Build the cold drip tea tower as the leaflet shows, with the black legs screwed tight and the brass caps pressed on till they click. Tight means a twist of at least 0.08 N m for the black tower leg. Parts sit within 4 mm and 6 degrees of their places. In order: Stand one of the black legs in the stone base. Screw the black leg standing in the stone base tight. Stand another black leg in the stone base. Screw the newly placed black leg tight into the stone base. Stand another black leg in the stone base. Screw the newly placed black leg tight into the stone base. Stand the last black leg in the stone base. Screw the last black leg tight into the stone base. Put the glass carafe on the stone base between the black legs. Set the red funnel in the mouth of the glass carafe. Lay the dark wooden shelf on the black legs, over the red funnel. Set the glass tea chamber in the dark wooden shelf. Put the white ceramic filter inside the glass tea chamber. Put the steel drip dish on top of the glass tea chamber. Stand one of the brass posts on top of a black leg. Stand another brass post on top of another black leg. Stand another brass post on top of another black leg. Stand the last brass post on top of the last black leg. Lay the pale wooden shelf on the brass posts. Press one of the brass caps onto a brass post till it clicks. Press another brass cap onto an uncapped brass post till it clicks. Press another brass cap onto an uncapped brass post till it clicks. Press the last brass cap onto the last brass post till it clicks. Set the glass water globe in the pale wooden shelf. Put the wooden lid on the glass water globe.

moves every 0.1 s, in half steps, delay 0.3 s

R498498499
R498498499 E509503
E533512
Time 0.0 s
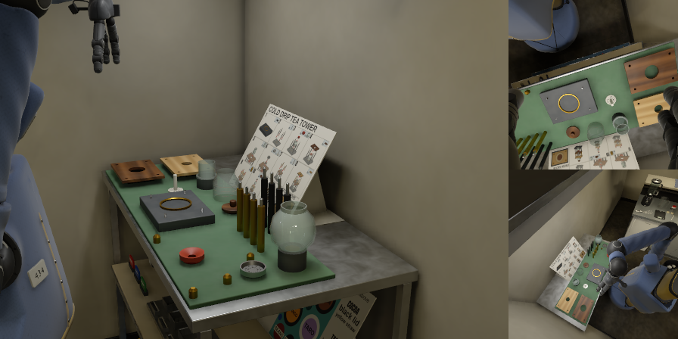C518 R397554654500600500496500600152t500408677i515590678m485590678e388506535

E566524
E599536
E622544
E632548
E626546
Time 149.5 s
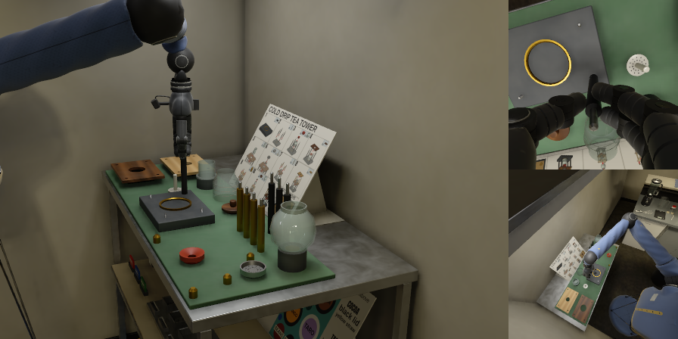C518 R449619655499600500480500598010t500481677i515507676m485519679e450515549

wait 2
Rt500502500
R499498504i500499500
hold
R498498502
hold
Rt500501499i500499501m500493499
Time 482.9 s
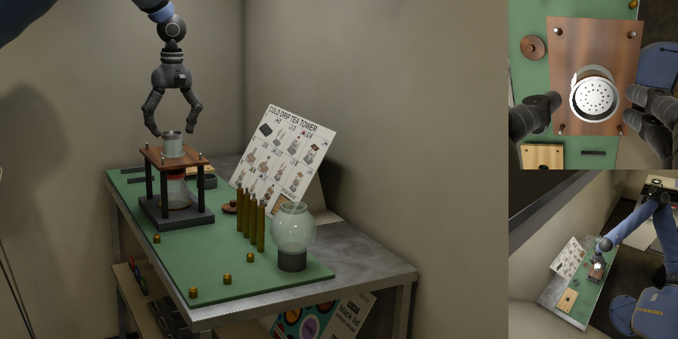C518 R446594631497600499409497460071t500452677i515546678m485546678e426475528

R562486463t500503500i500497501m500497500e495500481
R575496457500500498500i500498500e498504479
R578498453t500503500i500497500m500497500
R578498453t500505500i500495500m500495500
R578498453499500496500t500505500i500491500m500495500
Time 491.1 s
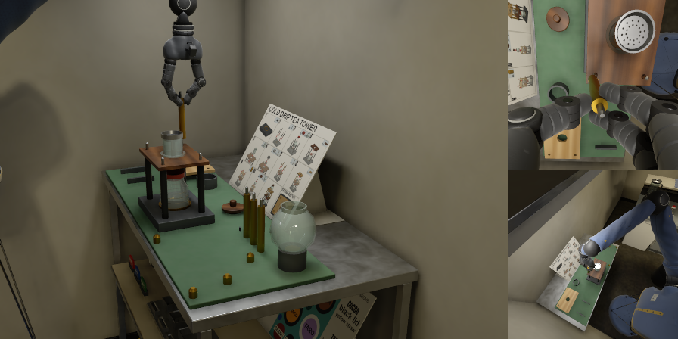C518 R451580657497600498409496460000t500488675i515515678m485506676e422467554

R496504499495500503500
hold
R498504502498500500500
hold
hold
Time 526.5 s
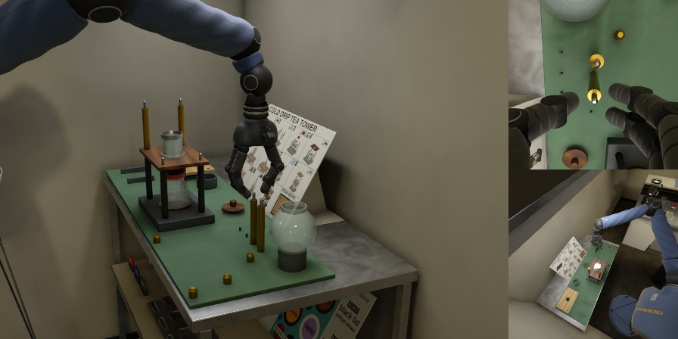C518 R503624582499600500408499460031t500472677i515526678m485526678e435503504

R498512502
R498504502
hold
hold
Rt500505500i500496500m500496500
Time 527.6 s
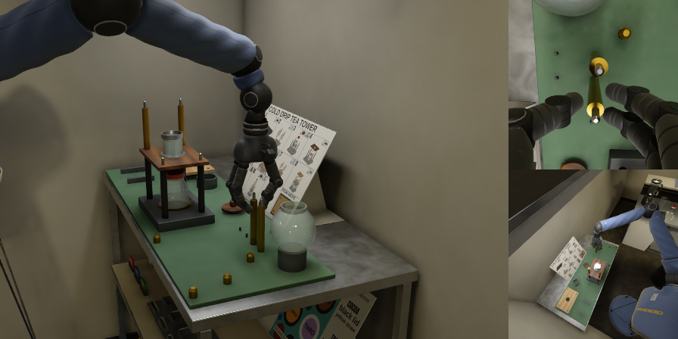C518 R503631582499600500408499460021t500478677i515522678m485521678e437507504

Rt500506500i500495500m500495500
Rt500506500i500495500m500495500
Rt500503498i500498499m500498499
Rt500507496i500495497m500494497
Rt500512494i500491496m500491496
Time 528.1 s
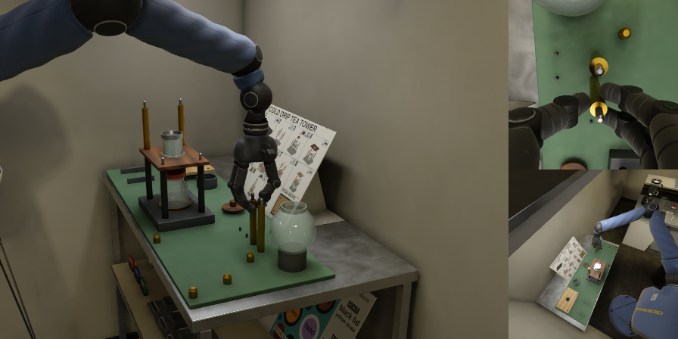C518 R503631582499600500408499460007t500486677i515516678m485516678e437507504

Rt500514494i500490496m500490496
hold
hold
hold
hold
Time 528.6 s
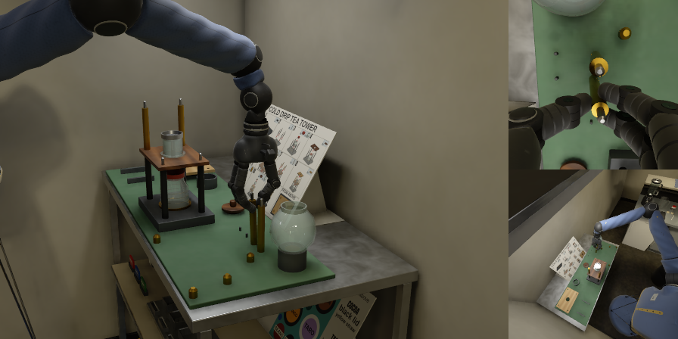C518 R503631582499600500408499460003t500488676i515514677m485515678e437507504

hold
R498490502
R498480502
R498468502
R496460501
R496448501e489476502
R498436502e487470504
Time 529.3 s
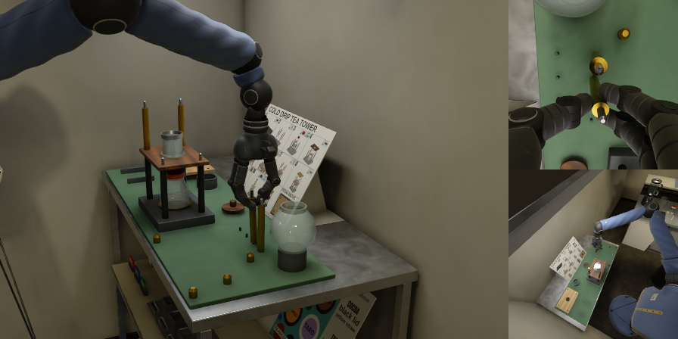C518 R503627582499600500408499460003t500489676i515514677m485515678e436505503

R498422502e485466503
R498414502e485464505
R497408504e482462511
R497404504e481460515
R497402504e482458519
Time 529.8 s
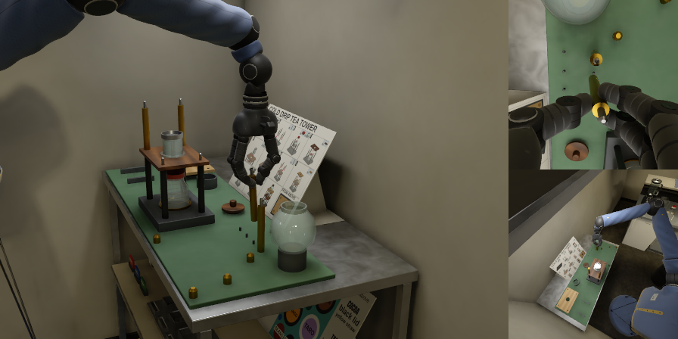C518 R502610582500600500408500460003t500489676i515514677m485515678e431496503

R497400504500500502500e481452525
R493404507e471436537
R485408516498502502500e470436541
R470418531498500502500e477446538
R455434545e472444542
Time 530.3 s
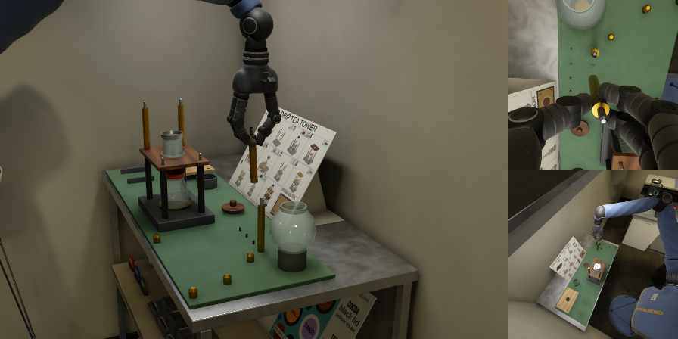C518 R502585583499600500408499460003t500489676i515514677m485515678e424481507

R445458555500500502500e477456538
R435476565499500504500e490478531
R435492567e502492523
R434498569
R435498567500500502500
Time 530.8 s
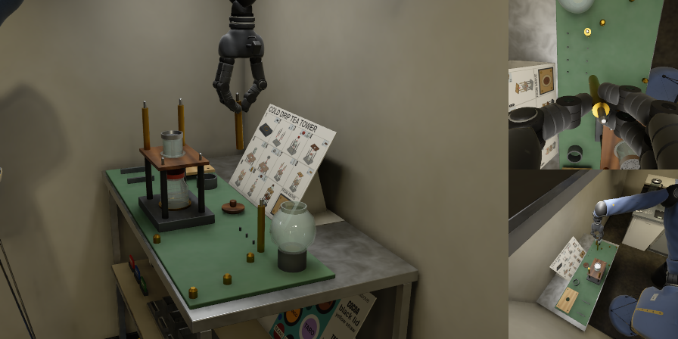C518 R490570595497600499408497460003t500489676i515514677m485515678e416468516

R437498566
R442498560
R449502554
R460514539e509506516
R473526527
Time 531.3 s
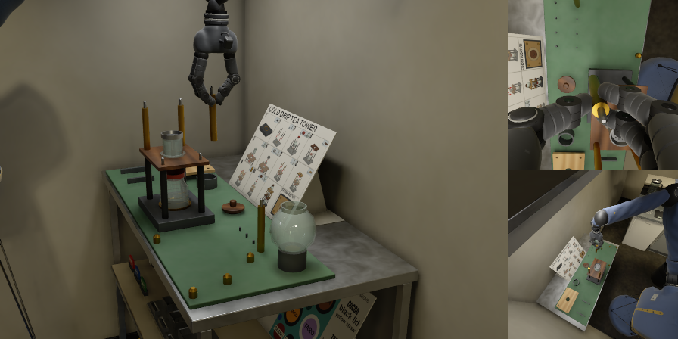C518 R474570613497600498408496460003t500489676i515514677m485515678e417466522

R485528516
R493528507
R498520502
R498512502
hold
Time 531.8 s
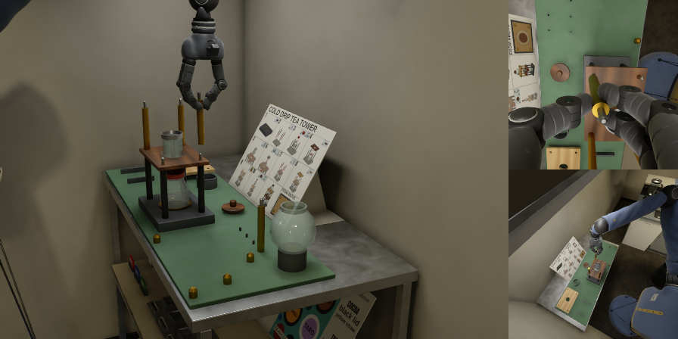C518 R468577619496600498408496460003t500489676i515514677m485515678e419469524

hold
hold
R498498502
hold
hold
R496498501498500502500
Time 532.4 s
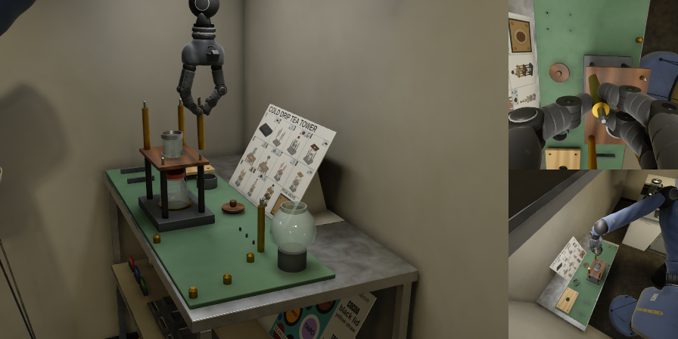C518 R468579619496600499408496460003t500489676i515514677m485515678e420470524

R495502503497500504500
R495504503497500504500
R497506504
R497502504500500502500
hold
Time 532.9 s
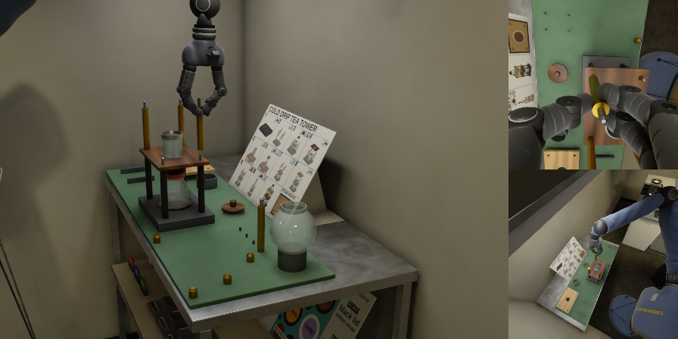C518 R468580619494600497409494460003t500489676i515514677m485515678e421470526

hold
hold
hold
R497500504
hold
R496500501
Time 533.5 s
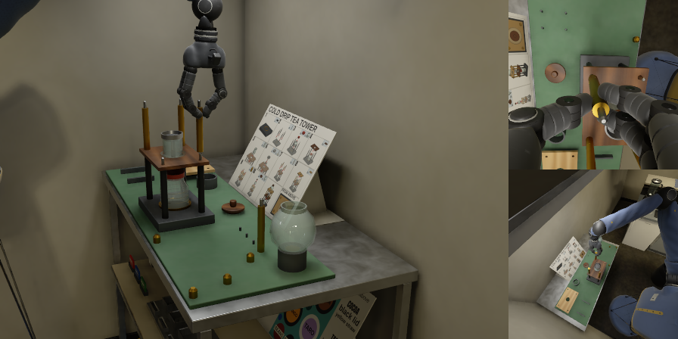C518 R467581619493600497409492460003t500489676i515514677m485515678e422471526

hold
R498500502
R498500502
hold
R497500504
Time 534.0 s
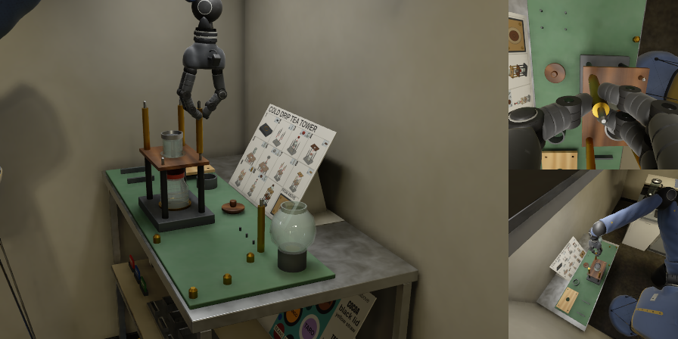C518 R467581619493600497409492460003t500489676i515514677m485515678e422471526

hold
R498500502
hold
R496500501
hold
